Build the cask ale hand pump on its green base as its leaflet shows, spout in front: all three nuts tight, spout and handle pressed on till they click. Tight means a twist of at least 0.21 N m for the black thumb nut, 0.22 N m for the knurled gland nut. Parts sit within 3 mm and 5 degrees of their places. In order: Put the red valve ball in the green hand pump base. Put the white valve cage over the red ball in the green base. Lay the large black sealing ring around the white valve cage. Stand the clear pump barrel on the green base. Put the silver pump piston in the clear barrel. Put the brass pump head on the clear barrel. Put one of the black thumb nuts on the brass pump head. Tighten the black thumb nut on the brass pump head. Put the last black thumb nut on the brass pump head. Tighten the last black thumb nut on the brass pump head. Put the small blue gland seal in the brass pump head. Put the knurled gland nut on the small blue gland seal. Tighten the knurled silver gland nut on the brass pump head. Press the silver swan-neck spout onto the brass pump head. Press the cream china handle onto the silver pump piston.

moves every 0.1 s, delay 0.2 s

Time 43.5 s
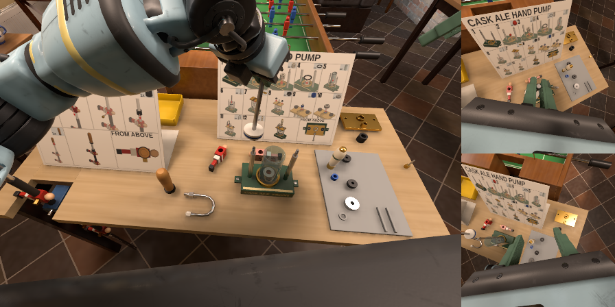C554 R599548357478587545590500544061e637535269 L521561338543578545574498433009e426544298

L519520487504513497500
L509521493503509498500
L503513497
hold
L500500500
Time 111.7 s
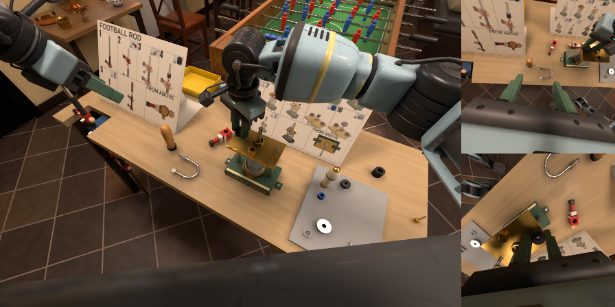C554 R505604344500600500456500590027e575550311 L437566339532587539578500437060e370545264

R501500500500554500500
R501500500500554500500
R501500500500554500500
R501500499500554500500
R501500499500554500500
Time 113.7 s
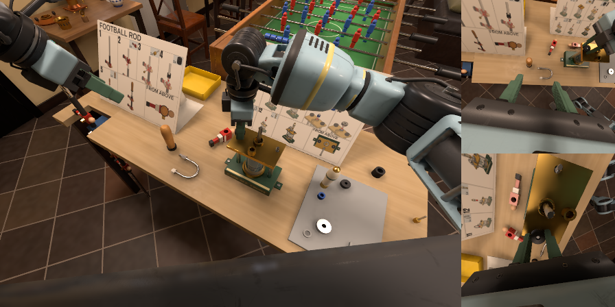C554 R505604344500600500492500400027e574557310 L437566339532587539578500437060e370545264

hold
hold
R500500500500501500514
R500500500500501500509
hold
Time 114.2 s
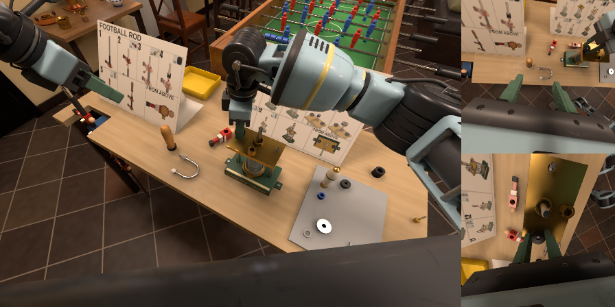C554 R505604344500600500489500401027e574557310 L437566339532587539578500437060e370545264

R500500500500501500500
R500500500500491500500
R500500500500474500500
R500500500500462500500
R500499500500459500500
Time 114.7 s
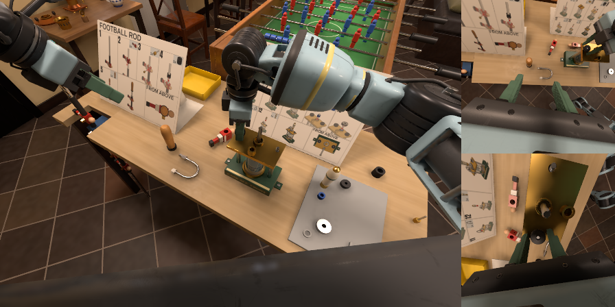C554 R505604344500600500506500400036e574557310 L437566339532587539578500437060e370545264

R500499500500458500500
R500500500500458500500
R500495500500467500500
R500484500500482500500
R500475502500490500500
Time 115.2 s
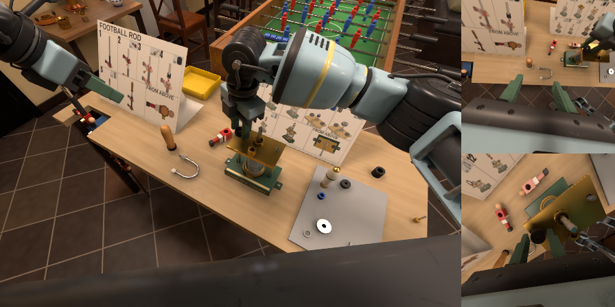C554 R505604344500600500568500427036e574555311 L437566339532587539578500437060e370545264

R502472505500488500500
R507475511500484500500
R514482517500483500500
R523490519500483500500
R530499514500482500500
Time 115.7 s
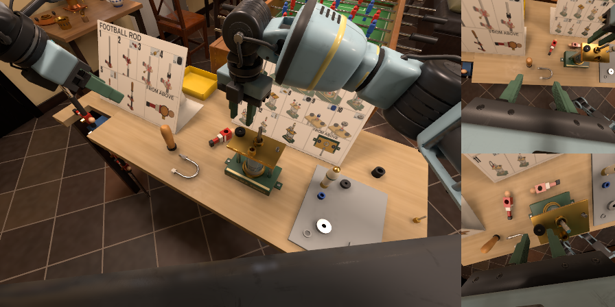C554 R508590349500600500587500451036e575547311 L437566339532587539578500437060e371545264

R535504508500482500500
R537507501500482500500
R538508495500482500504
R538509491500482500500
R539509488500482500500
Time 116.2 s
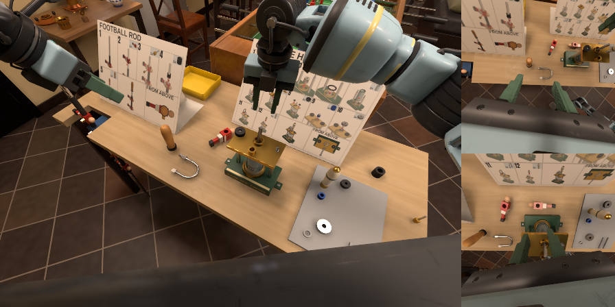C554 R525592352500600500598500479036e589548308 L437566339532587539578500437060e370545264

R539508485500482500500
R539508482500481500500e537500480
R538508480500481500500
R538509479500482500504
R539511477499482500500
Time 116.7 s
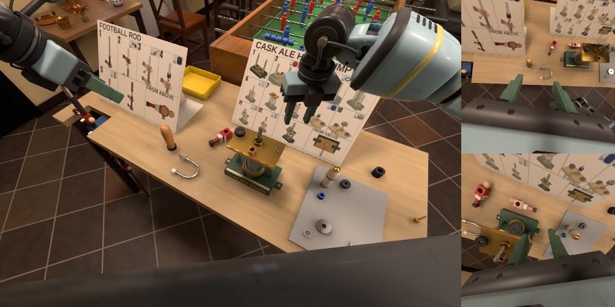C554 R548597344500600501598500518040e610550298 L437566339532587539578500437060e370545264

R541513476499482499500
R542514475500482499500
R541517476500482500500
R542521477499482500500
R540527482499482500505
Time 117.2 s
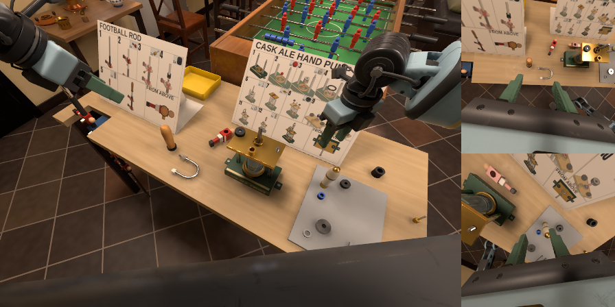C554 R568603332500600501588500547044e629551280 L437566339532587539578500437060e370545264

R536534488500482500500
R529540494500482500500
R520544500500483500497
R512542503500486500500
R504533503500491500500e497507504
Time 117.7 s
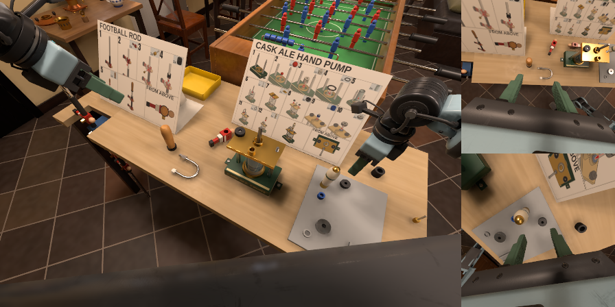C554 R587624326500600500565500576046e636553268 L437566339532587539578500437060e370545264

R501521501500495500500
R500508500
R500502500
hold
hold
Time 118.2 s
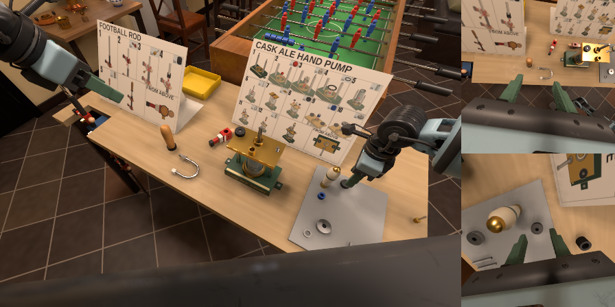C554 R589633326500600499558501581046e635555269 L437566339532587539578500437060e370545264

hold
R499506500
R499513500
R499518500
R500518500
R500515500
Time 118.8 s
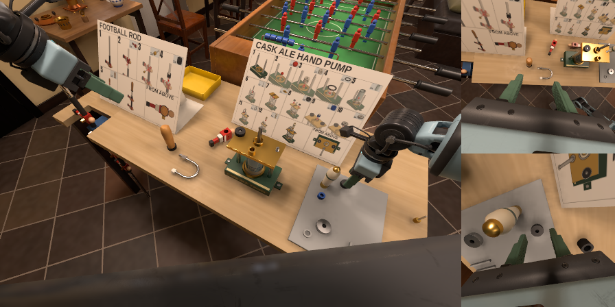C554 R588637326500600499558501581046e634557270 L437566339532587539578500437060e370545264

R499511499
R499506500
hold
hold
R501500499500500500490
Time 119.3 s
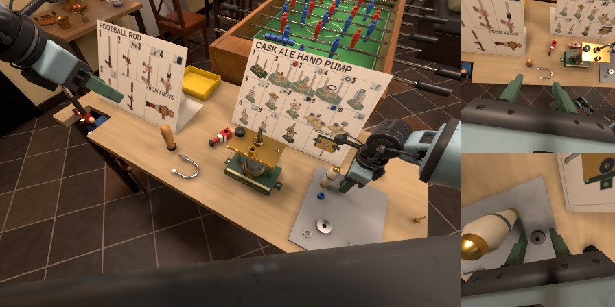C554 R588643326500600500558500581046e633559271 L437566339532587539578500437060e370545264

hold
R500500500
hold
R500500500500500500482
hold
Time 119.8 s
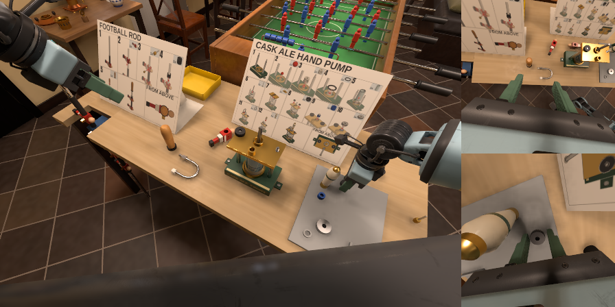C554 R588643326500600500558500581036e633559271 L437566339532587539578500437060e370545264

hold
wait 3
R500488500500498500500
R500475500500495500500
R498465500501489500500
R495460499500484500500
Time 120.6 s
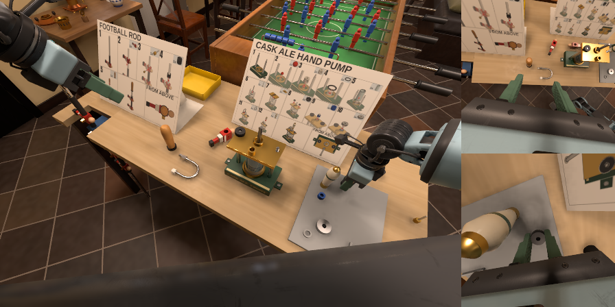C554 R588640326500600500556500583026e634557269 L437566339532587539578500437060e370545264

R489456499500482500500
R483456499499482500500
R475459499499481500500e494489513
R467462500500481500500e489490520
R459466502500481500500
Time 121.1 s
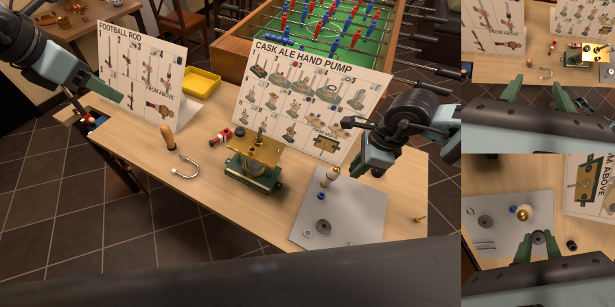C554 R583617325500600500529500596026e635551271 L437566339532587539578500437060e370545264

R455471504500481500500
R453476505500481500500
R453481507500482500500
R453484506500482500500
R455486505500481500500
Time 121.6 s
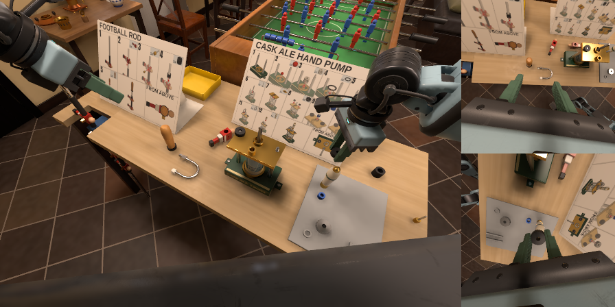C554 R557600327500600500490500600026e623550287 L437566339532587539578500437060e370545264

R456487506500481500500e468494527
R458489506500482500500
R463491505500484500500
R470493504500486501500
R482500502500491501500
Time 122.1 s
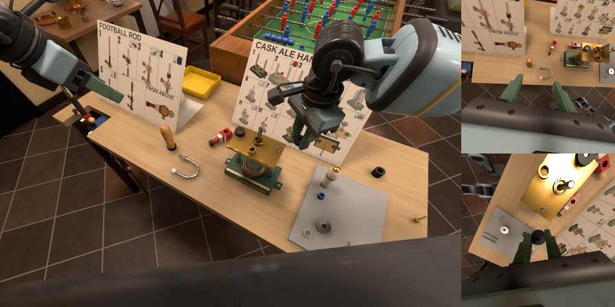C554 R536594330500600500460500592026e605547301 L437566339532587539578500437060e370545264

R492507501500495500500
R498507500
R499502500
hold
hold
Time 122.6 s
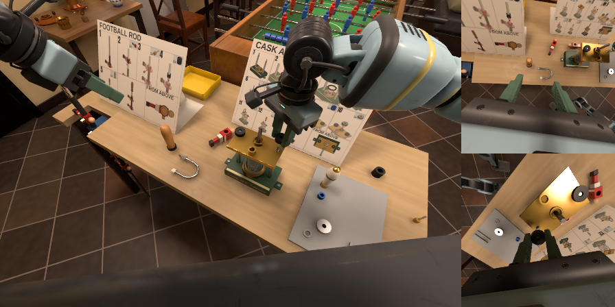C554 R529595331500600500449500586026e601548303 L437566339532587539578500437060e370545264

R500504500
R501509500
R501513500
R501515500
R500515499
R500511499
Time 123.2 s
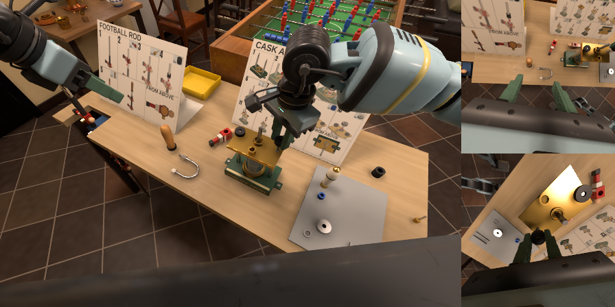C554 R529600331500600500449500586026e601551303 L437566339532587539578500437060e370545264

R500508499
hold
hold
R501501500500523500500
R501502500500546500500
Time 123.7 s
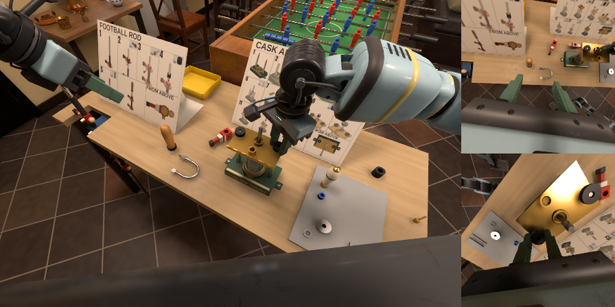C554 R529603330500600500449500586026e601552303 L437566339532587539578500437060e371545264

R502502500500555500500e501502499
R502502500500555500500
R502502499500555500500
R502502499500556500500
R501502499500556500500
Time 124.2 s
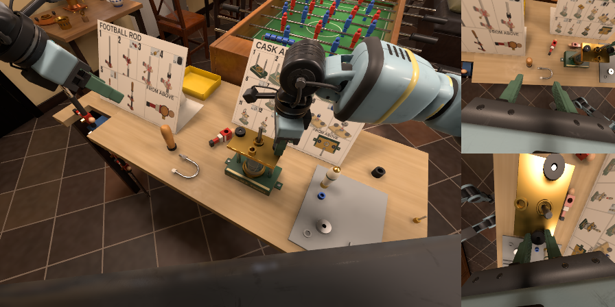C554 R529603331500600500530500595026e601554302 L437566339532587539578500437060e371545264

R501502499500556500500
R501502499499556500500e500502500
R501501498499556500500
R501501498500555500500
R500501498499555500500
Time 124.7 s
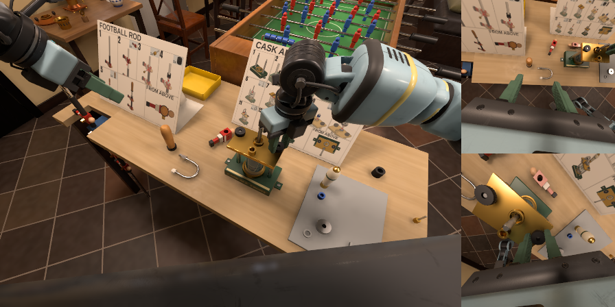C554 R529603331500600501599500513026e601555302 L437566339532587539578500437060e371545264

R500501498499556500500
R500501498500556500500
R500501498500556500500
R499501499500555501500
R499501499500556501500e500503499
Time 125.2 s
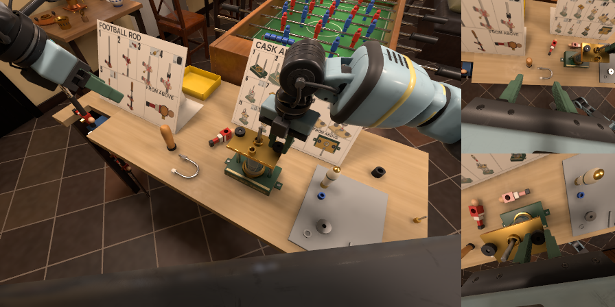C554 R529603331500600500563500422026e600558302 L437566339532587539578500437060e370545264

R499501499500551501500
R499501499500532501500
hold
R499501500500503500500
hold
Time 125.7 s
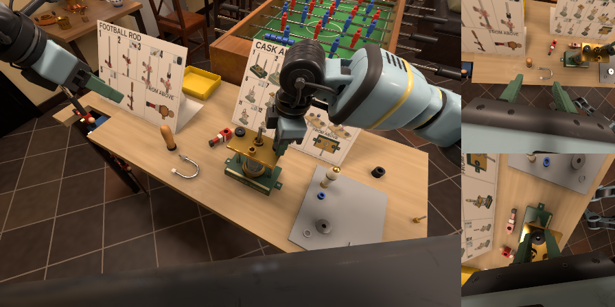C554 R529603331500600500498500400026e600560302 L437566339532587539578500437060e370545264

hold
R499501500500500500515
R499501500500500501510
hold
hold
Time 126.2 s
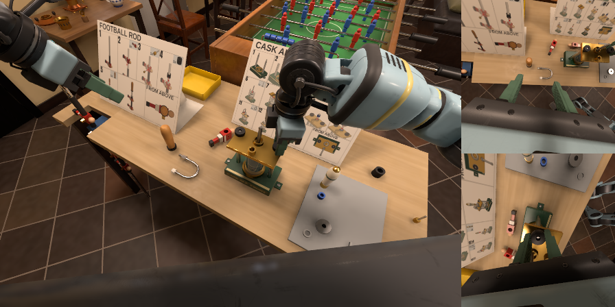C554 R529603331500600500497500400038e600560302 L437566339532587539578500437060e370545264

R500499500500496500500
R500499500500477500500
R500500500500457500500
R500500500500447500500
R500500500500445500500
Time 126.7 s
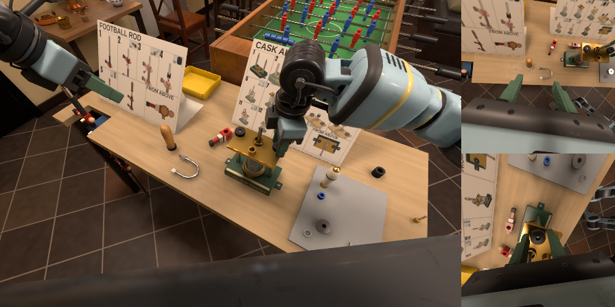C554 R529603331500600500520500402036e600559302 L437566339532587539578500437060e370545264

R501500500500445500500
R501500500500445500500
R500500500501445500500e502492501
R500500500501445500500
R500499500500445500500
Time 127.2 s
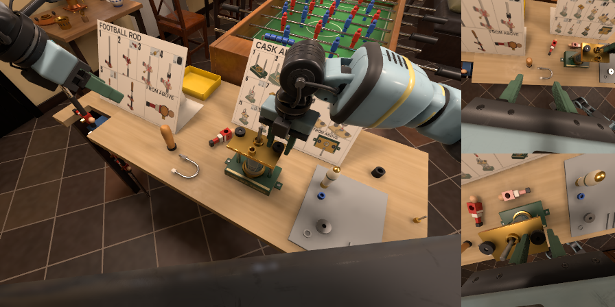C554 R529603331500600500594500466036e600557302 L437566339532587539578500437060e370545264

R500500500499445500500
R500500500500446500500
R500500500500446500500
R500500500500445500500
R500500500500445500500
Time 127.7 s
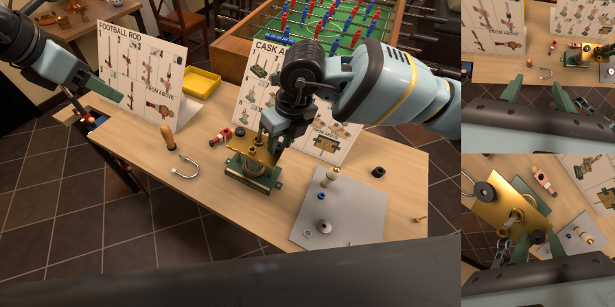C554 R529603330500600500578500563036e601554302 L437566339532587539578500437060e370545264

R500500500500444500500e501494500
R500500500500445500500
R500500500500445500500
R500500500500445500500
R500499500500445500500
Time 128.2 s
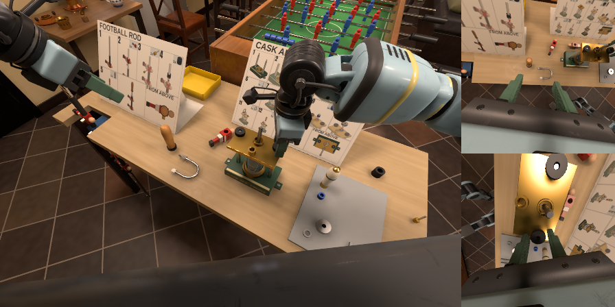C554 R529603331500600500486500599036e601553303 L437566339532587539578500437060e370545264

R500500500499445500500
R500500500499445500500
R499500500500445500500e500494501
R500500500500445500500
R500500500500446500500
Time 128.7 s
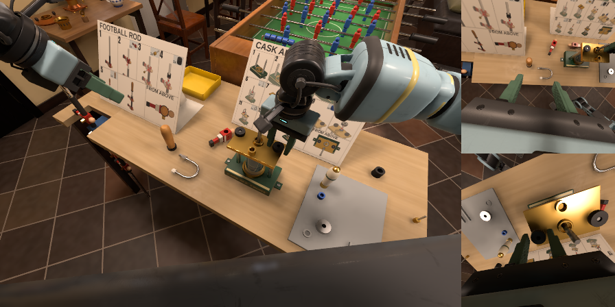C554 R529603331500600500408500539036e601551303 L437566339532587539578500437060e370545264

R500499500500445500500
R500499500500445500500
R501500500500445500500
R501501499500449500500
R500500499500468500500
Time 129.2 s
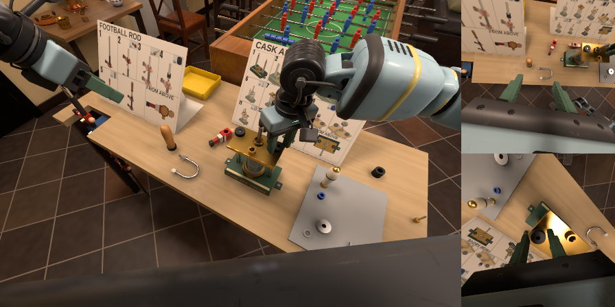C554 R529603331500600500419500442036e601550303 L437566339532587539578500437060e370545264

R500500500
R500500501500498500500
hold
R500500500500500500482
hold
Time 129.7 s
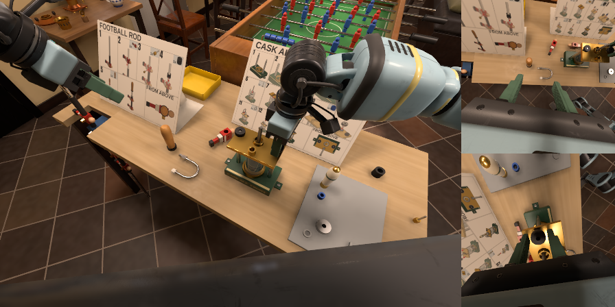C554 R529603331500600500447500415036e601549303 L437566339532587539578500437060e370545264

hold
hold
R500500500500512500500
R500500500500532500500e500498500
R500500500500547500500
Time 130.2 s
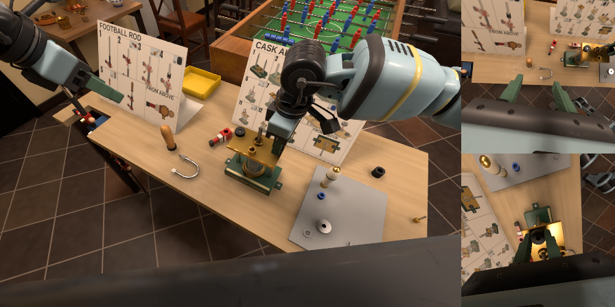C554 R529603331500600500446500416026e601550303 L437566339532587539578500437060e370545264

R500500500500551500500
R500500500500552500500
R500500500500551500500
R501500500500551500500
R501500500500551500500e500500500
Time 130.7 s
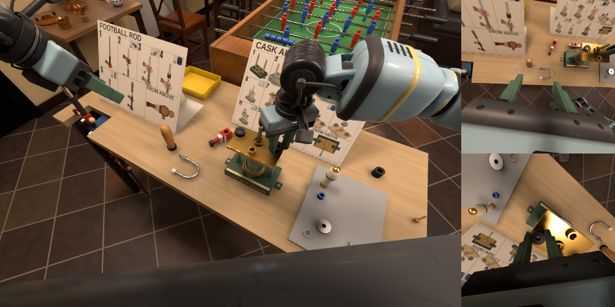C554 R529603330500600500401500488026e601551303 L437566339532587539578500437060e370545264

R501500501500552500500
R501500501500552500500
R501500501500551500500
R501500500500552500500
R501500500500552500500
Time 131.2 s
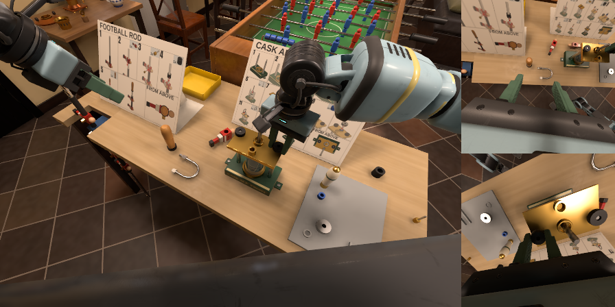C554 R529603331500600500433500574026e601552303 L437566339532587539578500437060e371545264

R501500500500551500500e500500500
R501500500500551500500
R501500500500552500500
R502500500500552500500
R502500500500551500500
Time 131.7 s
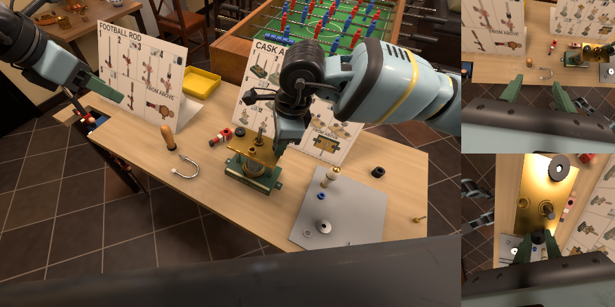C554 R529603331500600500532500595026e601553303 L437566339532587539578500437060e371545264

R501500499500551500500
R501500499500552500500
R501500499500552500500e501501500
R501500499500551500500
R501500499500551501500
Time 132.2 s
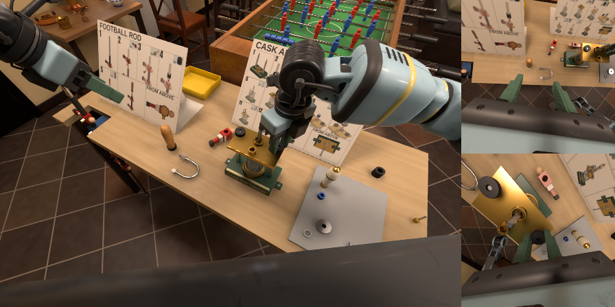C554 R529603331500600500593499537026e600555302 L437566339532587539578500437060e370545264

R501500499500552501500
R501500499500551500500
R500500499500551500500
R500500499500551500500
R500500499500552500500e500502499
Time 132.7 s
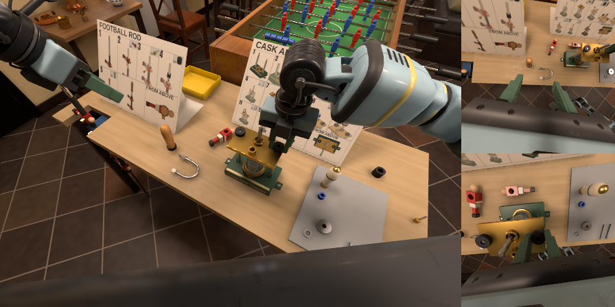C554 R529603331500600500584500445026e600558302 L437566339532587539578500437060e371545264

R500500499500551500500
R500500499500551500500
R499500500500540500500
R499500500500520500500
hold
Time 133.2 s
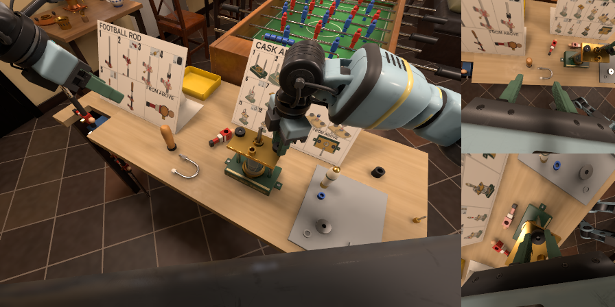C554 R529603331500600500499500400026e600560302 L437566339532587539578500437060e370545264

hold
R499500500500500500514
R499500500500500500510
R500500500
hold
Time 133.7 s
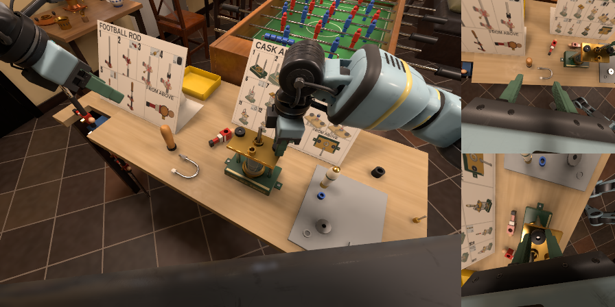C554 R529603331500600500495500400040e599560302 L437566339532587539578500437060e370545264

R501500500501496500500
R500500500500478501500
R500499500500460500500
R500499501500451500500
R500500500500449500500
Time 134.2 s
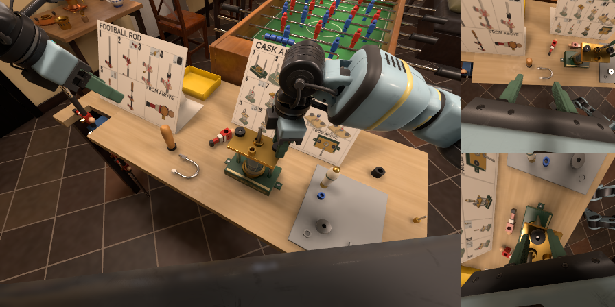C554 R529603331500600500517500401036e600560302 L437566339532587539578500437060e370545264

R501501500500449500500
R501500500500448500500e502492501
R500500500500449500500
R499500500500449500500
R500499500500449500500
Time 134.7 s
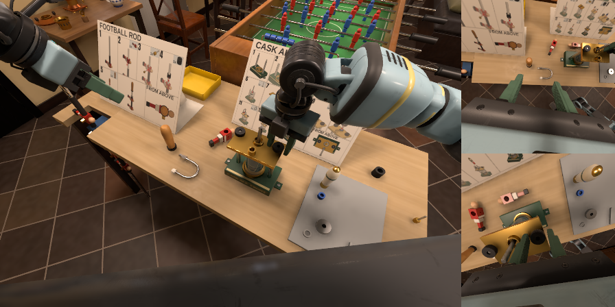C554 R529603331500600500590500457036e600556302 L437566339532587539578500437060e370545264

R500499500500449500500
R500500499500449500500
R500500499500449500500
R500500500500449500500
R500500501500448500500
